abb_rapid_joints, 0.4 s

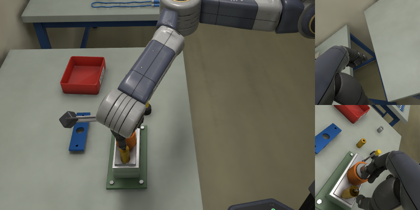R joints 7 89 -99 61 74 -114 146, 542 -129 162, 0 0 -100, -10 -99 0, 30, tips 15 24 124, 24 69 125, 6 70 125, -10 41 66, -21 39 59. L joints 69 61 -48 123 59 -107 25, 413 303 276, 0 0 -100, -100 0 0, 96, tips 15 12 123, 21 -106 124, 4 -106 125, -13 -107 122, -28 -104 102. Torso joints 612. Base. Camera 540 358 760, -12 -69 -71, -98 18 -1
T_ROB_R: MoveAbsJ [6.9,89.4,-98.8,60.7,74.2,-113.8,146.5], vmax, fine, tool0;
T_ROB_R: g_MoveTo 30.5;
T_ROB_R: Set_thumb [15.1,23.9,124.1];
T_ROB_R: Set_index [23.8,69.0,125.3];
T_ROB_R: Set_middle [6.1,69.7,125.5];
T_ROB_R: Set_ring [-9.7,40.5,65.6];
T_ROB_R: Set_little [-21.4,38.8,59.4];
T_ROB_L: MoveAbsJ [69.0,60.9,-47.7,123.0,58.8,-107.3,25.4], vmax, fine, tool0;
T_ROB_L: g_MoveTo 96.0;
T_ROB_L: Set_thumb [15.0,12.0,123.1];
T_ROB_L: Set_index [21.1,-105.7,124.2];
T_ROB_L: Set_middle [4.0,-106.2,125.3];
T_ROB_L: Set_ring [-12.5,-106.9,121.5];
T_ROB_L: Set_little [-28.2,-104.4,102.2];
Set_torso [612.1];
Set_base [0.0,0.0,0.0];

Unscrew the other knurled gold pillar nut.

T_ROB_R: MoveAbsJ [5.7,87.8,-104.2,58.8,76.2,-108.5,147.6], vmax, fine, tool0;
T_ROB_R: g_MoveTo 30.3;
T_ROB_R: Set_thumb [14.5,24.0,124.0];
T_ROB_R: Set_index [23.8,69.6,125.3];
T_ROB_R: Set_middle [6.0,70.4,125.5];
T_ROB_R: Set_ring [-9.8,40.5,65.7];
T_ROB_R: Set_little [-21.2,38.8,59.5];
T_ROB_L: MoveAbsJ [68.9,61.2,-47.4,122.9,59.1,-107.4,25.5], vmax, fine, tool0;
Set_torso [610.7];
Set_base [0.2,0.0,0.0];
